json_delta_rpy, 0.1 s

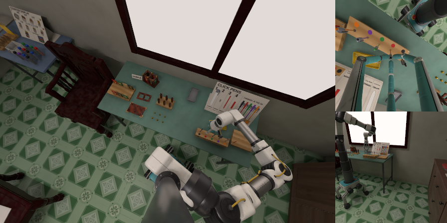R 436 -54 911, -3 3 -100, -29 96 4, 14, tips 0 -13 200, 11 7 200, -12 7 199. Base. Head 39 69. Camera 19 28 2039, 28 23 -93, 63 -78 0

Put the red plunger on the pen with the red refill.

{"arm": {"position": {"x": 0.9, "y": -2.4, "z": 10.7}, "grip": 0.10, "thumb": {"thumb_x": 0.0, "thumb_y": -2.9, "thumb_z": 0.0}, "index": {"index_x": 2.9, "index_y": 1.8, "index_z": 0.1}, "middle": {"middle_x": -2.0, "middle_y": 1.8, "middle_z": 0.0}}}
